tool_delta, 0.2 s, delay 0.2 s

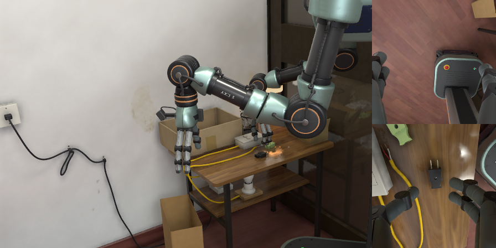R 244 708 1618, 0 100 0, 44 0 -90, 42, tips 0 -30 146, 12 29 146, -12 29 147. L -26 500 1074, 0 100 0, 29 0 96, 126, tips 0 75 145, 12 -74 147, -12 -74 147. Camera 781, -3 36 93, 100 8 0

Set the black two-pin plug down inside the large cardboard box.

R500501518500500499499t500500500i500500500m500500500 L500500500500500500500
